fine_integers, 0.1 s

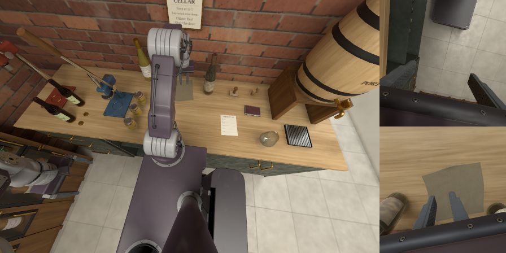R 63 -650 150, 2 -8 -100, 98 18 0, 28. L 405 -35 185, 0 0 -100, 0 100 0, 110. Camera -52 -64 758, 6 -42 -91, -99 -13 0
6332,-64980,15010,19773,23612,-726,2814,40491,-3542,18510,4,31405,10,11000

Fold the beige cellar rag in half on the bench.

4016,-67865,11836,19932,23822,-528,2370,40505,-3434,18470,0,31407,3,11000
